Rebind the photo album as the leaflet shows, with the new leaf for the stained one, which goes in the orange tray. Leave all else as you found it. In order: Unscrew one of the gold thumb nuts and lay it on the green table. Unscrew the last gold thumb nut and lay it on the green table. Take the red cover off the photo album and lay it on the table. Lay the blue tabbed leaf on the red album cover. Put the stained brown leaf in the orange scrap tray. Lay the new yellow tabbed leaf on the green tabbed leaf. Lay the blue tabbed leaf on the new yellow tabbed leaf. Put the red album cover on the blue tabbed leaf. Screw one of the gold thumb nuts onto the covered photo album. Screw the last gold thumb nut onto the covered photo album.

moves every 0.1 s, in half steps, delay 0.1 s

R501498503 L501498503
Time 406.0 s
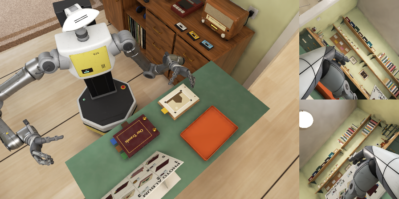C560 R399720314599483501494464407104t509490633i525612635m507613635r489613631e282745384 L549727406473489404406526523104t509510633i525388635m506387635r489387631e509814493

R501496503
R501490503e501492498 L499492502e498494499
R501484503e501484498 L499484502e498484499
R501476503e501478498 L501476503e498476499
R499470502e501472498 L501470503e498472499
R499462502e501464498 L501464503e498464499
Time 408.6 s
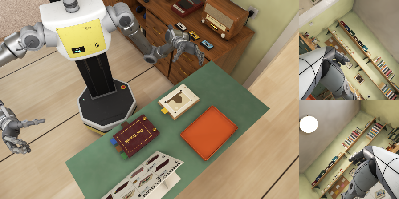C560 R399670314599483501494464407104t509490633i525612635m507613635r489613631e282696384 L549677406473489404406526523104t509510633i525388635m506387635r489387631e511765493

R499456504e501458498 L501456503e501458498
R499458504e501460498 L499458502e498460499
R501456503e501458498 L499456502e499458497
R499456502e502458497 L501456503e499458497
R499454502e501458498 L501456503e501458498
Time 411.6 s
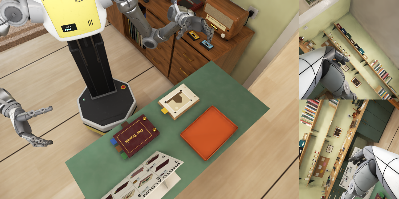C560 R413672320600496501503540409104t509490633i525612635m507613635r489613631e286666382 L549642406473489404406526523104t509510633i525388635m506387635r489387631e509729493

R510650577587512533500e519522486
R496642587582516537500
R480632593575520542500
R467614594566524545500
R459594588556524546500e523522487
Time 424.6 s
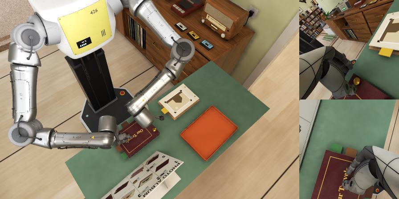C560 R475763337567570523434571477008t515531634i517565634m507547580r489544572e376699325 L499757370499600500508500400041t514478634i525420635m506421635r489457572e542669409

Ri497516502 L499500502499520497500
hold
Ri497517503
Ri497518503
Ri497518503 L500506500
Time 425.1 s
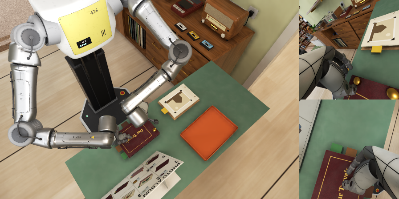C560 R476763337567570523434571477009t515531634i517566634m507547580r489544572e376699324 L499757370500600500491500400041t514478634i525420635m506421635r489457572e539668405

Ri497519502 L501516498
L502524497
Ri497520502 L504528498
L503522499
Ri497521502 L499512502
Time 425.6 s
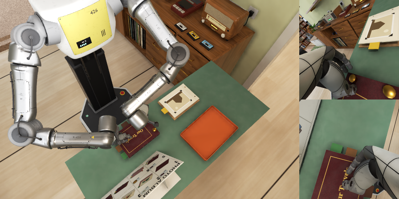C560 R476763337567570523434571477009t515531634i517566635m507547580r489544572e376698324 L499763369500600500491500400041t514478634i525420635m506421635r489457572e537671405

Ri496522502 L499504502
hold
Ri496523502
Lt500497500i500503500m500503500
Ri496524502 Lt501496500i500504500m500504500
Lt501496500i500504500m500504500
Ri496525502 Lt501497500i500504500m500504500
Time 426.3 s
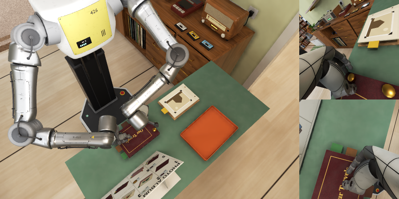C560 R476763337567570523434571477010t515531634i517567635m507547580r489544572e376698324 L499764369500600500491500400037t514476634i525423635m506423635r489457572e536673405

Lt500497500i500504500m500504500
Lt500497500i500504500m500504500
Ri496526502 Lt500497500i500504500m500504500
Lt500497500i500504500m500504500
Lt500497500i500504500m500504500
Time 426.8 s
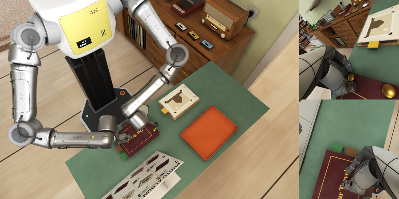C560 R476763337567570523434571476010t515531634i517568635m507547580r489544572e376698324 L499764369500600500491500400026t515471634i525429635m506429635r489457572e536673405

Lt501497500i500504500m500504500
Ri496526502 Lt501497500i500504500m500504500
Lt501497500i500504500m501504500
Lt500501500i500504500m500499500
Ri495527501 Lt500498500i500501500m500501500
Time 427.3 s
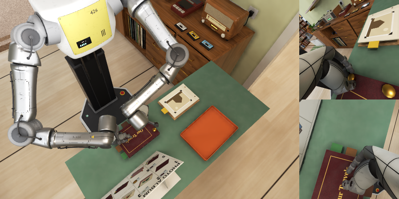C560 R476763337567570523434571477010t515531634i517568636m507547580r489544572e376698324 L499764369500600500491500400017t516468634i526435635m507435635r489457572e536673405

Lt501490498i499503499m500504498r500500498
Ri495527501 Lt501486496i499505498m500506497r500500497
Lt501488497r500500497
Ri494528501 Lt501487497i499507498m500507498r500500497
Lt501487496i499507498r500500497
Ri493528500 Lt501485495m499508497r500500497
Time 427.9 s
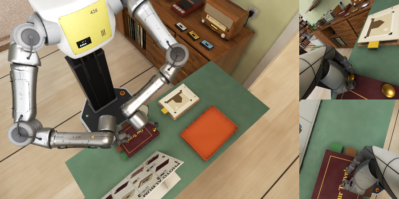C560 R476763337567570523434571477010t515531634i518568636m508547581r489544572e376698324 L499764369500600500491500400014t516466634i526436635m507435635r489456568e536673405

Ri492528500 Lt501486496r500500497
Lt501486496r500499497
Ri491529500 L499500502500494500500t501486496m500507497r500499497
L501502503500454500500t501487497i499506498m500507497r500499497e513506513
Ri491529500 L501502503500412500500t501486496i498507498m500507498
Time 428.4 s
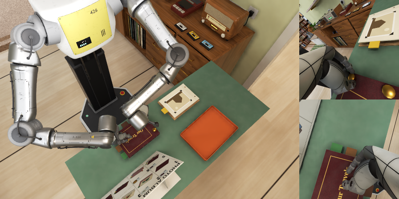C560 R476763337567570523434571477011t515531634i517569635m508548581r489544572e376698324 L499764369500600500497500400015t516466634i526436635m506436635r489455563e536673405

L501504503502396501500t501484495i498508497m500508497r500499498
Ri491529500 L501504503501392503500t501483495i498509497m500509497e549518563
L501504503499388502500t501483495m500509496r499498499
L501504503500388500500t501483495
L501504503499390502500t501483495e554512591
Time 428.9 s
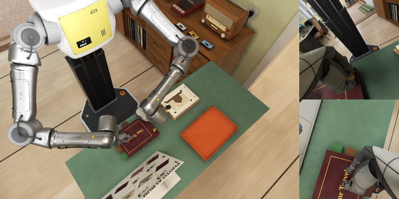C560 R476762337567570523434571476011t515531634i516569635m507547581r489544572e376698324 L499764369501600500583499444012t516465634i526436635m506436635r489453560e548676420

L502504501499390502500t501483494
Ri491529500 L503506502499390502500t501483495
L501506503499390502500t501484495e527534606
L501506503499392502500t501485495e503574619
L498506503496396502500t501485495i498510496
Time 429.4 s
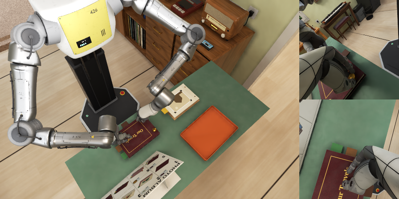C560 R476762337567570523434571476011t515531634i516569635m507547581r489544572e376698324 L499764369501600502591498542012t516463633i526435636m507436635r488453560e560679445

L498506503497394501500t501488496i498509497m500508497
L496506502497392501500t500493498i498506498m500505498r501501501e404644604
Ri492529500 L498506503496390499500t500496499i499503499m500503499r501502503
L498508503497388498500
L499508502499388497500t500495499r500501504
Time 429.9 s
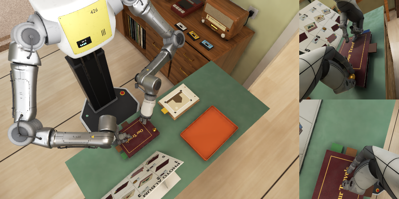C560 R476762337567570523434571476011t515531634i516570635m507547581r489544572e376698324 L499763369499600500512500599012t516464633i526435635m507436635r489455562e542712473

L499506502499388497500t500495499e351588490
L497506501499390497500t500495499
L497508501502390497500t500495499r500500501e366548447
L497508501502390497500m500502499e381528430
L497506501502394497500e387514425
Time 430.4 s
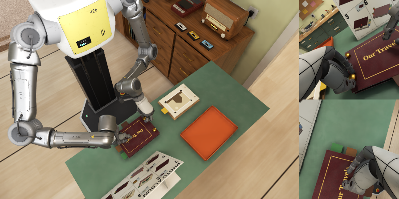C560 R476762337567570523434571476011t515531634i516570635m507547581r489544572e376698324 L499764369499600500420499561013t516466634i526436635m507437635r489455565e504734469

L496506502502430497500
Ri492528500
L499506502
Lt501493498m500503499
L500500500500500500500t501491498i499505499m500504499
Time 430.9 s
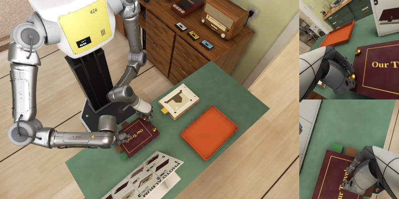C560 R476762337567570523434571476011t515531634i516570635m507547581r489544572e376698324 L499764369500600500403500524014t516465634i526435635m507436635r489455566e488736459

hold
Lt501493498m500503499r500500499
Lt501494499i499503499
L500500500
Ri493528501
Lt501494498m500502499r500500501
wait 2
L500498500
Ri493528500
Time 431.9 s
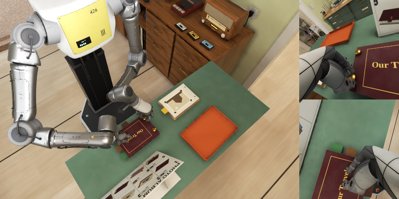C560 R476762337567570523434571476011t515531634i516569636m507547580r489544572e376698324 L499763369500600500403500524013t516465634i526436635m507436635r489455566e488736459

Li499504499
Lm500503500
hold
L499502502t500498500i500501500m500501500
Ri493529500 L499502502t500501500i500499500m500499499
hold
Lt500502500i500498500m500498500
Li500498500
Lt499503500i500497500m500497500
Lt499507500i500492500m500493500r500500501
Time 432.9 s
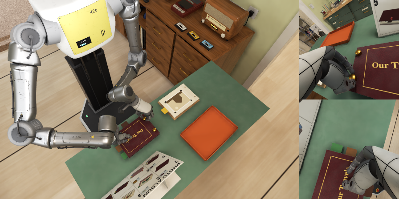C560 R476762337567570523434571477011t515531634i516569635m507547580r489544572e376698324 L499763369500600500403500524013t516464633i525435635m507436635r489455566e488736459

Lt498513500i500489500m500489500r500501503
Lt498509501r500501504
Lt499504501i500496500r500501504
hold
L500500500500502500500t500499500
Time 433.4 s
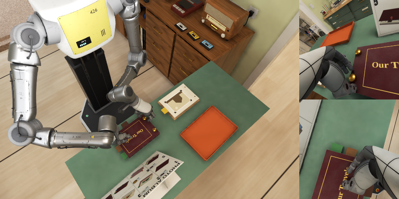C560 R476762337567570523434571476011t515531634i516569635m507547580r489544572e376698324 L499763369500600500403500524037t514477634i525423635m507424635r489456570e488736459

L500502500500532500500
L502506501500576500500e586494554
L501506503500602500500
L501502503499610502500e636464564
L499500502499610502500
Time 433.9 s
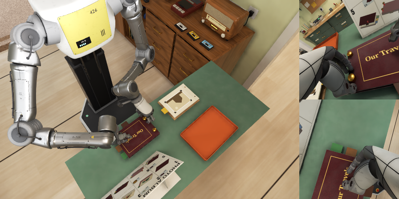C560 R476762337567570523434571476011t515531634i516569635m507547580r489544572e376698324 L499764369501600501425500566036t514476634i525423635m507424635r489456571e503734468

Ri494528501 L499498502499610502500e648426531
L499498502499610504500
L501498503499610504500
L499496502499610504500
L499496502501610506500
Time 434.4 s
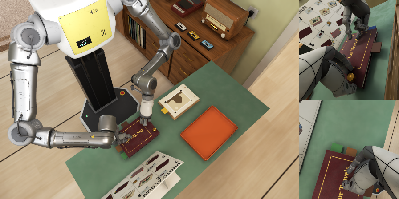C560 R476762337567570523434571476011t515531634i516570635m507547580r489544572e376698324 L499765369502600500519499598036t514476634i525423635m507424635r489456571e541713473

L502498501502606504500
L506498499502602504500
L506498499503598502500e523388378
L503496499502598501500
L496496502503602502500
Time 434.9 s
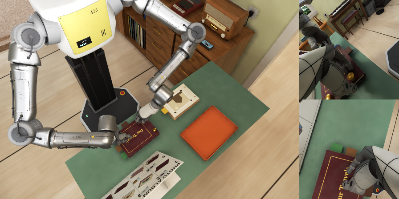C560 R476762337567570523434571476011t515531634i516569635m507547580r489544572e376698324 L500765369502600499592499538036t514476634i525423635m507424635r489456571e561678446

L496496499503606502500
L496496499504608501500
L496496499503610499500e439494402
L496498499503612499500
L498498499502610497500
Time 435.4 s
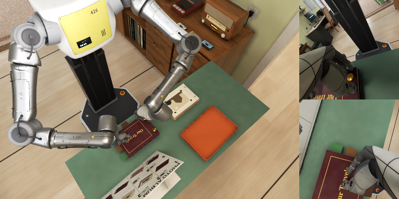C560 R476762337567570523434571477011t515531634i516569635m507547580r489544572e376698324 L499765369500600499588500452036t514476634i525423635m507424635r489456571e550674422

L498498499502610497500e437486425
L499498502502610497500
L500498500502592497500
L498498499501550498500
L499498502501516498500
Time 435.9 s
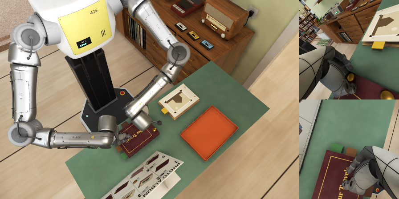C560 R476762337567570523434571477011t515531634i516569635m507547580r489544572e376698324 L499764369499600500497500400036t514476634i525423635m507424635r489456571e537671405

Ri494529500
Lt500497500i500502500m500502500
Lt501495500i500504500m500504500
Li500504500
Lt501496500i500504500m500504500
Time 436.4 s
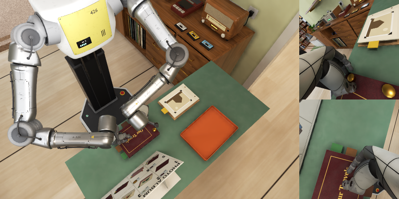C560 R476762337567570523434571477011t515531634i516569635m507547580r489544572e376698324 L499764369500600500490500400030t515472634i525426635m507426635r489456571e536671404

Lt501496500i500504500m500504500
Li500505500m500504500
Lt501496500i500505500m500504500
Lt500501500i500505500m500504500
Ri495530501 Li500505500m500504500
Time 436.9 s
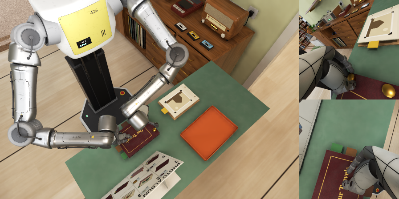C560 R476762337567570523434571477011t515531634i516569635m507547580r489544572e376698324 L499764369500600500490500400019t516468634i525433635m507432635r489456571e536671404

Li500505500m500504500
Lt500498500i500501500m500499500
Lt501492499i499502499m500502499r500500499
Lt501487497i499505498m500504498r500500497
Lt501488497i499506498
L499500502500482500500t501488497i499507498m499506498r500500497e502498501
L499500502498440499500t501488497r500500497
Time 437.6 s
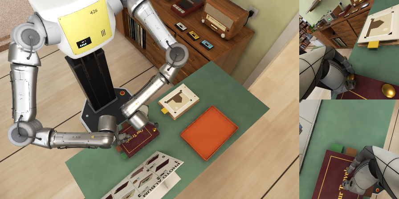C560 R476762337567570523434571477011t515531634i516570635m507547580r489544572e376698324 L499764369500600500490500400015t516466634i526436635m507435635r489456568e536671404

L499500502498406499500t501488497i499507498r500500497
L501500503499392502500t501487496i498508497m500506498r500500497e549516556
L501500503499390502500t501487496r500499497
L502500501499392502500t501486496r500499497
L502500501499392502500t500487496e558510586
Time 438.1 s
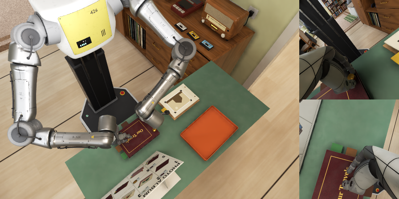C560 R476762337567570523434571477011t515531634i516570636m507547580r489544572e376698324 L499764369501600500566499425014t516466634i526437635m506436635r489456564e546674416

L502500501499392502500t500487496r500499498
L502500501499392502500t500487496e550502590
L502500501497392501500t500487496r500499499
L501502503497396501500t500488496r500499499e527532601
L501502503496400502500t500488497i498510497m500507497e504578617
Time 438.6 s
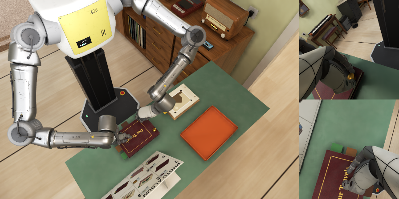C560 R476762337567570523434571476011t515531634i516570636m507547580r489544572e376698324 L499764369501600501598498519014t516465634i526436635m506435635r489454561e560674439

Ri495529500 L499500502497400501500t500488497
L496500502496398499500t499488497
L499502502497392498500t499487496i499509497
L499502502497390498500t499487496i499508497
L499502502498388496500t499487496
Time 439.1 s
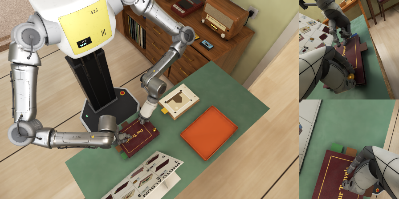C560 R476762337567570523434571476011t515531634i516570635m507547580r489544572e376698324 L499764369499600502540499592014t516466634i526436636m507436635r489454560e550703468

L499500502498388496500t499487496
L499500502499390494500t499487496
L499502502501390496500t499487496
L499502502501390496500t499487496m500506498e363550445
L499500502502390497500t499487496m500505498e382528428
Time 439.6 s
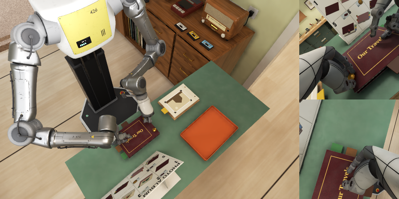C560 R476762337567570523434571476011t515531634i516570635m507547580r489544572e376698324 L499764369498600500441499581014t516466634i527436635m507436635r489454560e512731472

Ri495528501 L499500502502398497500t499487496
L497500501503436495500t499486496
Ri496528501 L496500502502476497500t499486496
Lt499486496
L499500502501500498500t499486496
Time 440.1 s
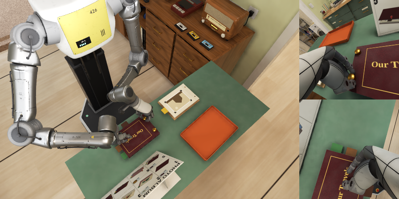C560 R476762337567570523434571477011t515531634i516570635m507547580r489544572e376698324 L499764369499600500403499524014t516466634i526437635m507436635r489454560e490736459

Lt499490497i498506498m500504498
Lt500497499i499502499m500501499
Ri496527501 Lt500501500i500499500m500499500
hold
Lt500501500
Lt500501500i500499500m500499500
Lt500503500i500497500m500497500
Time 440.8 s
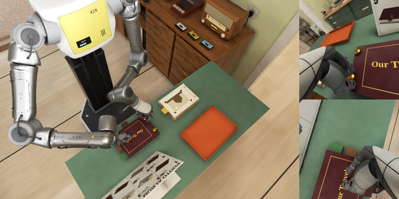C560 R476762337567570523434571477011t515531634i516570635m507547580r489544572e376698324 L499764369500600500403500523017t516468634i527435635m507435635r489454560e489736459

Lt499506500i500491500m500491500r500501503
Lt499508500i499489500m500489500r500502506
Lt499505500i499492500m500492500r500502508
Ri496526501 Lt500502500r500502507
Lr500501505
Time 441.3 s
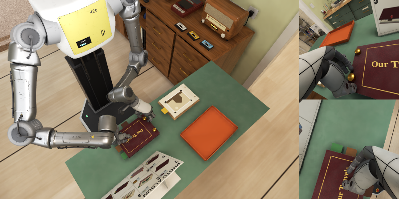C560 R476762337567570523434571477011t515531634i516570635m507547580r489544572e376698324 L499764369500600500403500523036t514476634i526423635m507423635r489456567e489736459

Ri496526502 L500498500500508500500e517498504
L502498501500546500500e559494531
L502500501500586500500
L502500504500606500500e627472566
Ri496527501 L502498504499610502500
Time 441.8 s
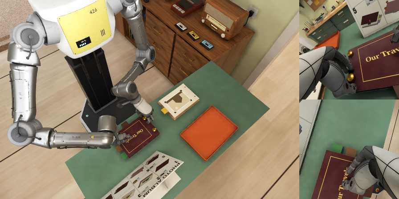C560 R475762337567570523434571477010t515531634i516568636m507547580r489544572e376698324 L499764369501600501422500562037t514476634i526423635m507423635r489457571e501734465

L502498501499610502500e645436544
L499498502499610504500
Ri496527500 L501498503499610504500
L501498503499612504500
Ri496528501 L502498501501610503500
